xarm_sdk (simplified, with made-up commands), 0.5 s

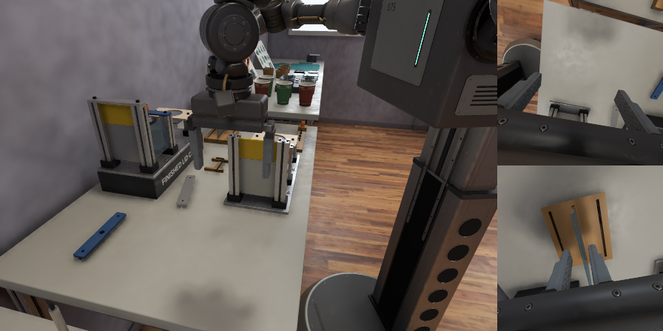R 533 -554 903, 0 0 -100, -95 32 0, 26. L 510 214 1067, 0 0 -100, 95 -32 0, 110. Base. Camera 519 652 1301, -8 -88 -47, -100 8 1
right.set_servo_cartesian([533.3, -553.7, 903.0, -179.8, -0.2, -108.8])
right.set_gripper_position(200)
left.set_servo_cartesian([509.8, 213.8, 1067.1, -179.9, 0.0, 71.1])
left.set_gripper_position(850)
base.move(0.0, 0.0, 0.0)

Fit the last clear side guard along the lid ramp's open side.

right.set_servo_cartesian([533.1, -553.5, 903.0, -179.9, -0.2, -108.8])
right.set_gripper_position(0)
left.set_servo_cartesian([509.8, 213.9, 1067.1, -179.9, 0.0, 71.1])
